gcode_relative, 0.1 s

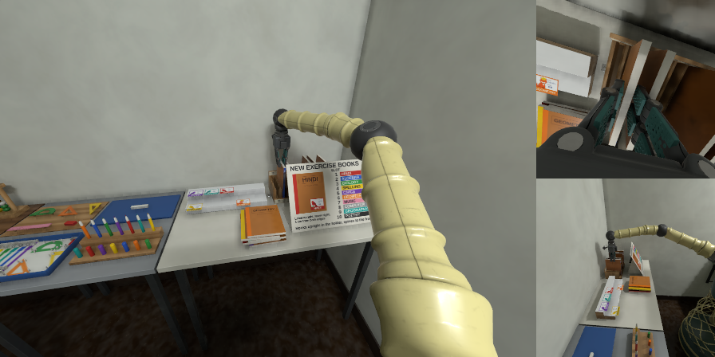R 920 -562 202, 0 -2 -100, -32 -95 2, 17. Base. Head -29 28. Camera 130 -45 607, 77 -43 -47, -48 -88 0

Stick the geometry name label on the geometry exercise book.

G91 G1 X0.8 Y0.3 Z12.4
